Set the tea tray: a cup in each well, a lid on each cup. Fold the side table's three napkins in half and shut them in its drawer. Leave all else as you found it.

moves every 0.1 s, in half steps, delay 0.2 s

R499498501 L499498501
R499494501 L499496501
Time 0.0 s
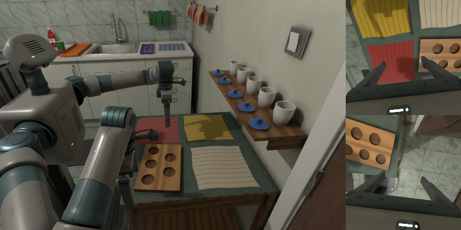C533 R468633352500600500508500400128e446603280 L493638460500600500508500400128e467606532

R499486501e501490501 L499488501e500490500
R499474501e501478501 L499474501e500478500
R497462503e501464501 L497460503e500464500
R496450501e501454501 L496448501e500454500
R496438501e503446503 L496438501e499444499
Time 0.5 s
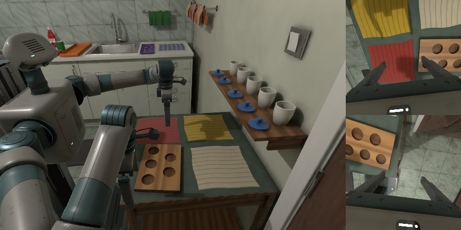C533 R468630352500600500508500400128e446600280 L493635460500600500508500400128e467603532

R499428501e504438504 L499430501e500436497
R499430501e504438504 L499430501e500436497
R499432501e504440504 L499434501e500438497
R497438503e503442503 L499438501e499442499
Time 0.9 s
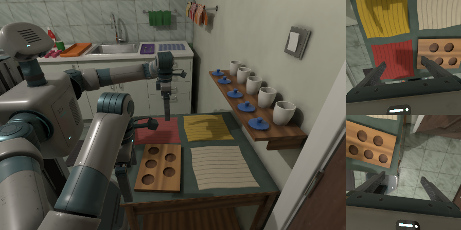C533 R468620352500600500508500400128e446590280 L493625460500600500508500400128e467593532

R497440503e503444503 L499442501e500444500
R497442503e501444501 L499442501e500446500
R499438501e503442503 L497440503e500444500
R499438501e501442501 L497440503e500444500
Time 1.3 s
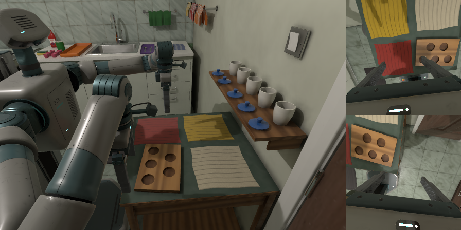C533 R468610352500600500508500400128e447580280 L493615460500600500508500400128e467583532

R499440501e503444503 L496440501e500444500
R497444503e501446501 L497444500e500446500
R497440503e503446503 L499440501e499444499
R497440503e501444501 L499442501e499444499
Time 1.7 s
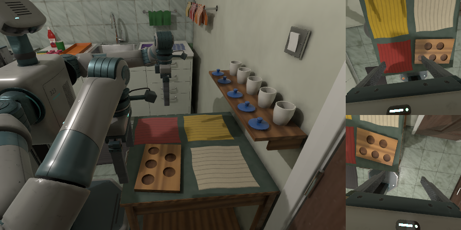C533 R468600352500600500508500400128e447570280 L493605460500600500508500400128e467573532

R499438501e501444501 L497440503e500444500
R499442501e501446501 L497442503e500446500
R497446500e501448501 L497446503e500450500
R496454501e500454500 L499454501e500454500
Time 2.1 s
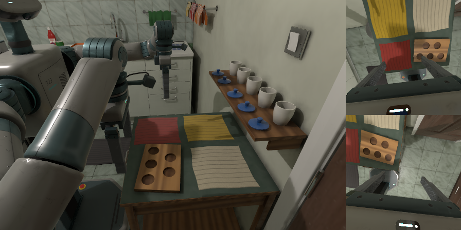C533 R468591352500600500508500400128e447561280 L493596460500600500508500400128e467563532

R497466503e499462499 L499466501e497464500
R497478503 L497480500
hold
hold
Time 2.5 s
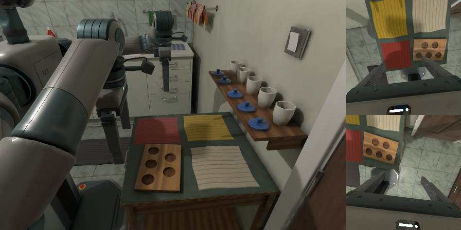C533 R468584352500600500508500400128e446553280 L493588460500600500508500400128e467556532

hold
hold
R507494510499500496500 L503492506500500497500
R519490517500500492500e514484512 L507488510500500492500e495478513
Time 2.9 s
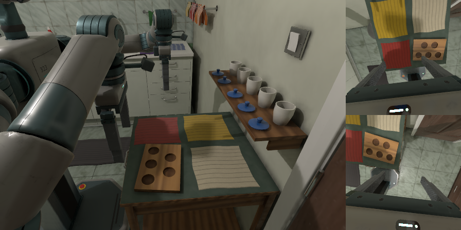C533 R468583352500600500508500400128e446553280 L493588460500600500508500400128e467556532

R539482532500500486500e519466517 L515480516500500486500e491458522
R554476545502500479500e521450519 L522472520500500480500e484444529
R572468558503500472500e526434527 L529464525502500473500e477434536
R583462567502500468500e528424532 L535458530502500468500e472430540
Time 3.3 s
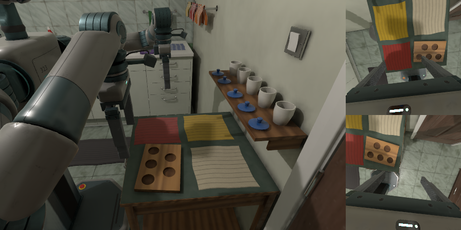C533 R474581356506600500508500400128e449549282 L496586462506600501508500400128e466551535

R593458574502500465500e530416540 L540452533502500465500e466428543
R594456579504500463500e537432548 L544446535501500463500e464432540
R599454580502500462500e544452555 L544444535501500463500e464436540
R599452580504500460500 L546444534502500462500e467452535
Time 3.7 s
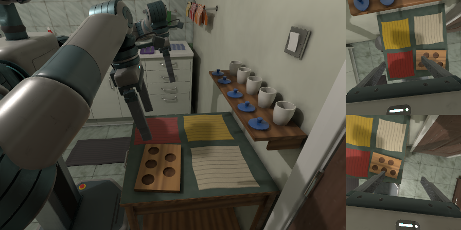C533 R488575368525597501507499400128e454536288 L502579467525597502508500400128e460539542

R600454579504500460500 L545446532502500462500
R599454577505498462500 L545448532502500462500
R597454576504498463500 L545448532504500463500
R596454574504500463500 L543448531502500465500
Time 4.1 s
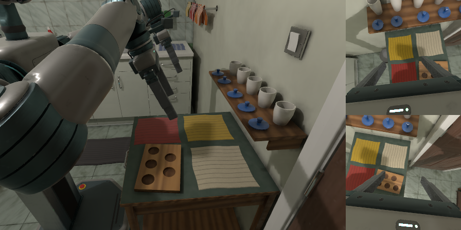C533 R505568381544590503507499400128e462531299 L510570472545589503508500400128e455532548

R588460568502500465500 L540452528502500468500
R575466558504500469500 L533458523502500470500
R558474544502500476500 L525468518502500479500
R542480529502500482500 L515474513502500484500
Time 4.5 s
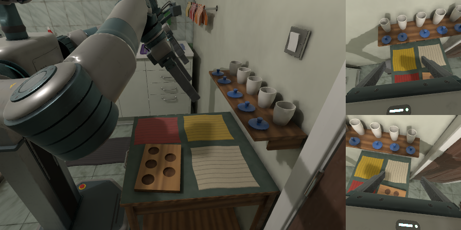C533 R521561392560580504508499400128e469530308 L518562477561579505508500400128e452531552

R524488516 L507484507
L503490503500500494500
hold
hold
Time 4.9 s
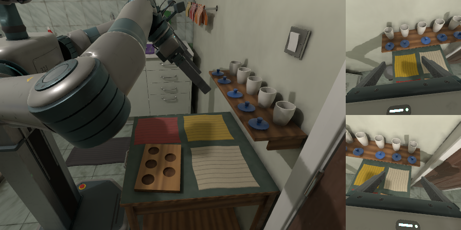C533 R526559396566575504507499400128e471530312 L520559479566575505508500400128e451531553

hold
hold
hold
R494496500 L496498498
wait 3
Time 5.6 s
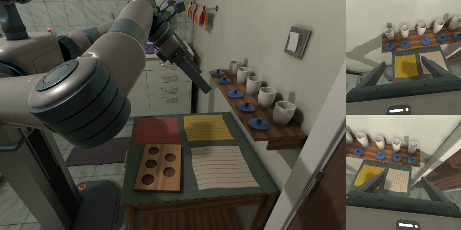C533 R526559396567574505507499400128e471530312 L520559479567574505508500400128e450531553

hold
R508500503 L508500500
R522504509500498500493 L524504499501502501493
R546510517501498501500 L550510497500502503500
R567516524500496503492 L574514496500504503494e523512475
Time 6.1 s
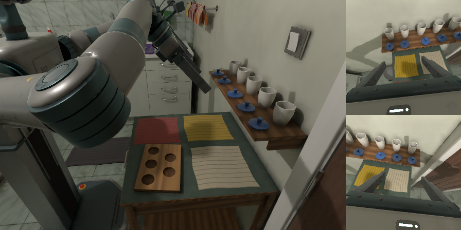C533 R527559396567574505508499400128e471530312 L521559479567574505508500400128e451532553

R588520529498496504500 L594520494498504504500e528516471
R604524533498496504494 L605522494498504504493e532516464
R609524539501496504500 L612526493500504506500
R612524539501496504494 L615526496501504504494
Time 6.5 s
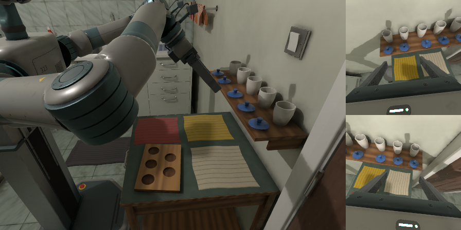C533 R539562400565576506510499400109e475532318 L533562478565576504506500400109e455534548

R612526539500494503500 L616528497501506504500
R614526538500494503493 L615528498500506503494
R614524538500494503500 L616528497500506503500
R612524539500496503496 L616526494500504503495e543514423
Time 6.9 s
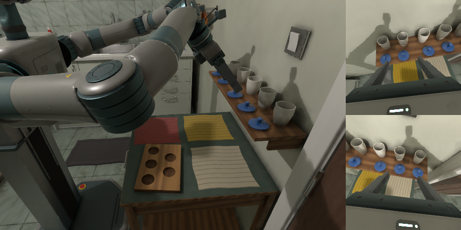C533 R558567407561579507512500401096e480535330 L553567477562579502503500400097e462537539

R605524538500496503500 L609524493500504503500e541510419
R594522535 L596522494e539508419
R573516527500496500500 L572518495500502500500
R549512520 L550510497500502500500
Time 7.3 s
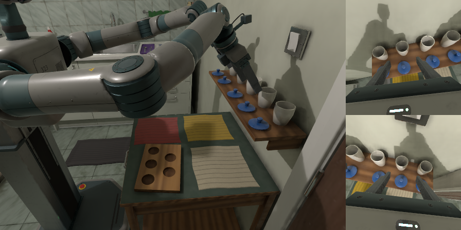C533 R577571413559581509515500401092e485537345 L572572476559581500500500400092e469538527

R527504511 L527502499
R510500504501500499503 L510498499501500499503
hold
R499498499500500500495 L499498499501500499495
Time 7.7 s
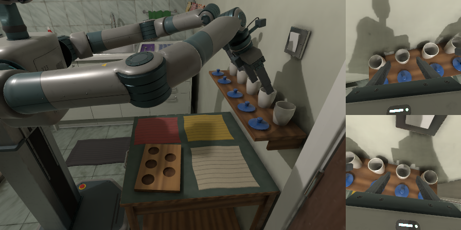C533 R586574417558581510517500401093e486538352 L581574476558581499499500400093e471539521

hold
L497498500
hold
hold
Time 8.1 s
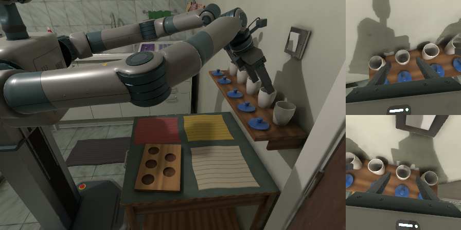C533 R586574417558581510517500401090e486538353 L581574476559581500499501400090e471539520

hold
hold
hold
R503506500501500499503 L503504500499500499503
R508514500501500499495 L508512500499500499496
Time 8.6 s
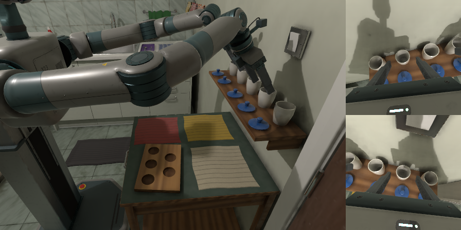C533 R586574417558581510517500401090e486538353 L581574476559581500499501400090e471539521

R518526502 L517524500
R525536503500502500497 L524534499500500500497
R531542504 L528540498
R530544505500500500497 L530542499500500500497
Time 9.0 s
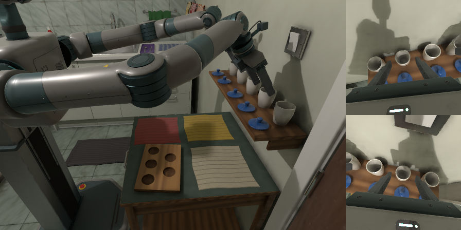C533 R589578417558581510516500401082e486540355 L584578476559581499499500400083e472541519

R531544504499500499500 L530542499
R528542503 L530540499
R525534503 L524534499
R518526502 L518526499
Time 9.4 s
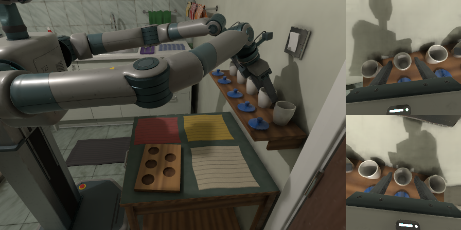C533 R595585418558581509516500401079e487543361 L590585476559581499499500400080e474545514

R510516502
R501506499500500500503 L501506499500500500503
R497500500
L496498498500500500496
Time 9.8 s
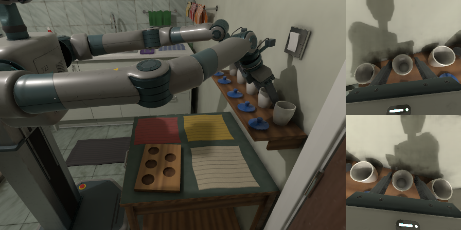C533 R598589418558581509516500401080e487545364 L592589476559581499499500400082e475547511

R497498500501500499496
hold
R496498498
hold
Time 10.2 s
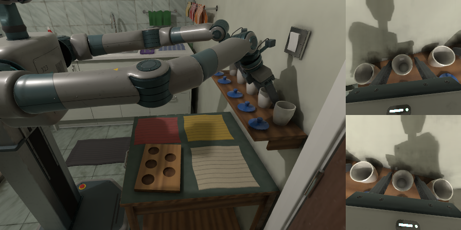C533 R598589418558581510516500401078e487546364 L592589476559581499499500400078e475547510

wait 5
L496496498
hold
hold
R496496498500500500496 L496498498499500499496
hold
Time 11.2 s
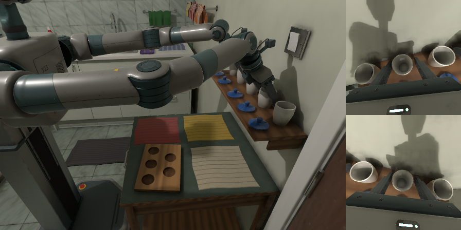C533 R598589418558581510516500401078e487546364 L592589476559581499499500400078e475547510

R496496501500500500496 L496498501500500500496
R496498501
R497498500500500500496 L496496498500500500496
R496498498
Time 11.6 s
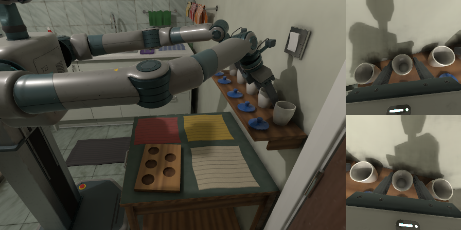C533 R598589418558581510516500401070e487545364 L592589476559581499499499400070e475547511

R496498498500500500496 L496498498500500500496
hold
R496498498500500500496 L497498500500500500496
hold
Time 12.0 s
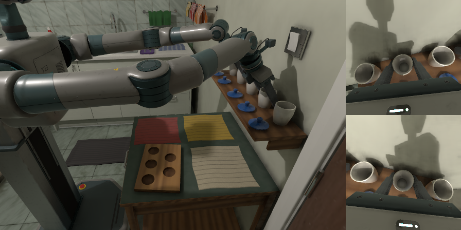C533 R598589418558581510516500401062e487545364 L592589476559581499499499400062e475547511

R496498498500500500496 L497498500501500499496
hold
hold
L496498498500500500500
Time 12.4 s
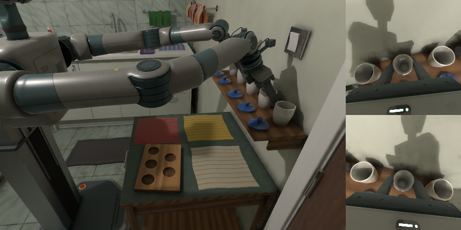C533 R598589418558581510516500401059e487545364 L592589476559581499499500400060e475547511

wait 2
L494484500
L492468500
L489444500
L483430497e497460491
L461430488
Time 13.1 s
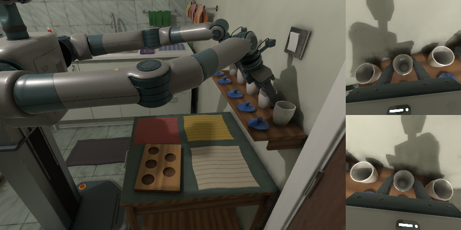C533 R598589418558581510516500401059e487545364 L592586476559581499499500400060e475545511

L434442477500502500500
L405464467500504500500
L385484461
L375494456499504501500e474504569
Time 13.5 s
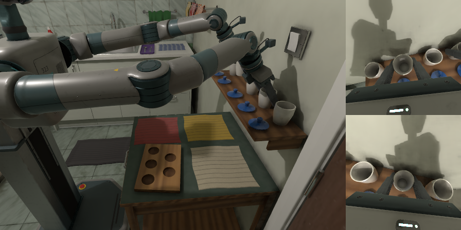C533 R598589418558581510516500401059e487546364 L585576473559581499498500400060e472540518

L375500453499504501500e476504559
L375502453500506503500e479502548
L377506452e484502535
L380514446500506503500e488506525
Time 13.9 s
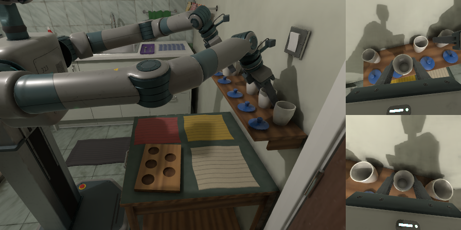C533 R598589418558581510516500401059e487545364 L566575466560580498496500400060e468540529

L387526439500506503500e494512514
L398546434500506503500e503524500
L408562427500506503500e510532488
L418570423499506501500e515536478
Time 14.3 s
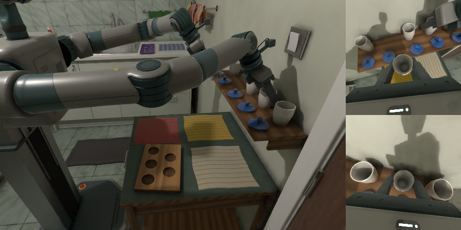C533 R598589418558581510516500401059e487545365 L546578458559580496493500400060e466541533

L424574420499506501500
L427574421500506500500
L425576419501508501500
L427578421500508500500
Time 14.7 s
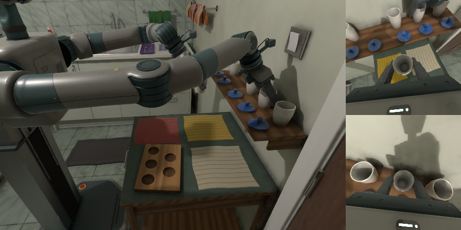C533 R598589418558581510516500401059e487546365 L533589445559581494490500401060e469547529

L427578423499508501500
L428578425499506501500
L430578423499506501500
L434582425500506500500e517554437
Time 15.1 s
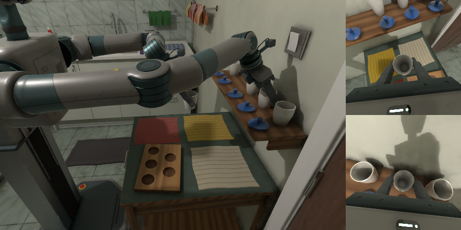C533 R598589418558581510516500401059e487546365 L521603432558581491486500401060e472555521

L439586434500506500500e513554441
L446588446
L454588458500504500500
L461588471
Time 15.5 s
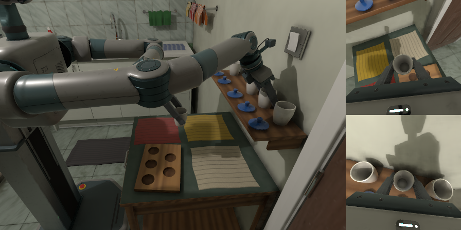C533 R598589418558581510516500401059e487546365 L511617420558581489483500402060e475564511

L468588481500502500500
L473586489e489562488
L479584495e487556495
L483582497e487550495
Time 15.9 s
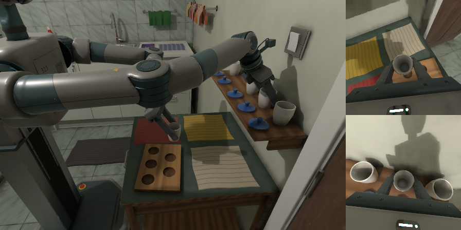C533 R598589418558581510516500401059e487546365 L505632415558581489481500402060e474576507

L484580498
L487568498
L492552500
L494532500
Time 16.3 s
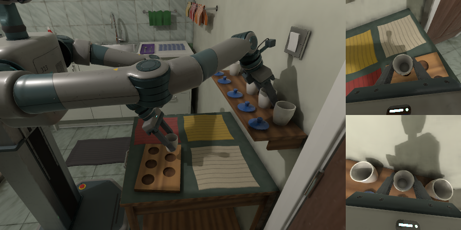C533 R598589418558581510516500401059e487545365 L502646415558581489481500402060e472584506

hold
hold
L497498500
hold
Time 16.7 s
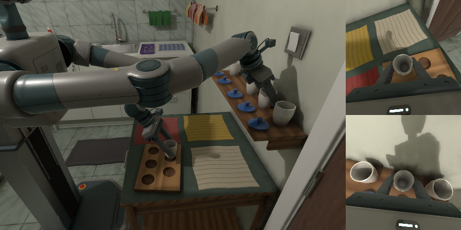C533 R598589418558581510516500401059e487545365 L502652414558581489481500402060e471587506

hold
L497500500
L497506500
L497510500
L497512500
L497514500
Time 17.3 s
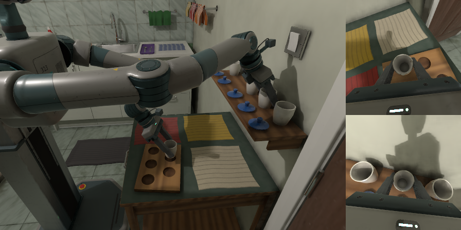C533 R598589418558581510516500401059e487545365 L501653414558581489481500402060e470588506

L496514501
L496514501
L497514503
L499514501
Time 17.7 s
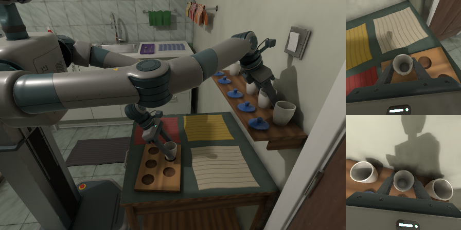C533 R598589418558581510516500401059e487545365 L501655414558581488481500402060e470590506

L499512501
L497508500e500500500
L499506499
L499504499
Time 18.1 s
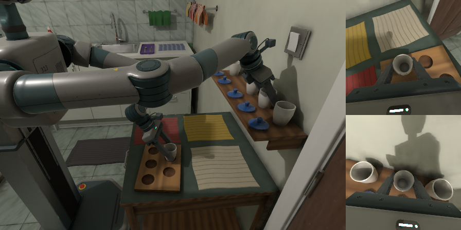C533 R598589418558581510516500401059e487545365 L501658415558581489481500402060e469591506

hold
L497502500
L497502500
L497504500
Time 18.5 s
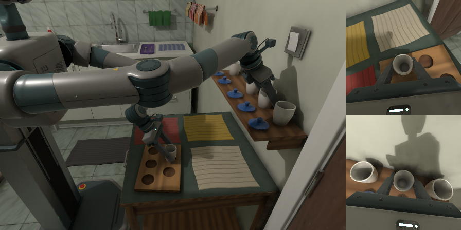C533 R598589418558581510516500401059e487545365 L501659414558581488481500402060e469591505

hold
L499504501
L499498501
hold
hold
